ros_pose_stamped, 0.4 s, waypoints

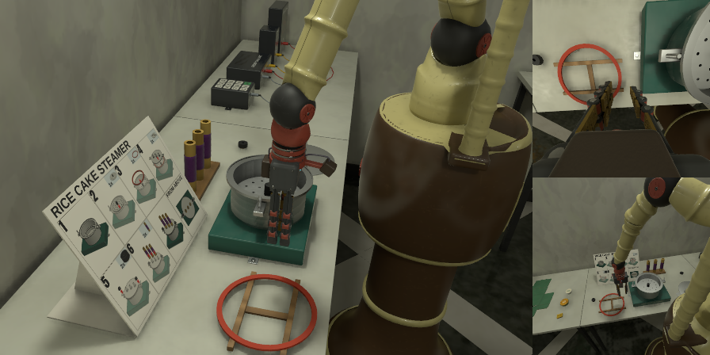R 319 410 148, 0 -1 -100, 10 -100 1, 36. Base. Camera 141 1211 760, 22 -83 -51, -95 -30 6
pose: {position: {x: 0.3188, y: 0.4100, z: 0.1475}, orientation: {x: 0.999, y: 0.048, z: 0.001, w: 0.007}}
gripper: {position: 0.0361}
base: {forward: 0.0000, left: 0.0000, turn_left: 0.000}

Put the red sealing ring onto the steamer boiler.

pose: {position: {x: 0.3158, y: 0.4129, z: 0.0679}, orientation: {x: 0.999, y: 0.048, z: 0.001, w: 0.000}}
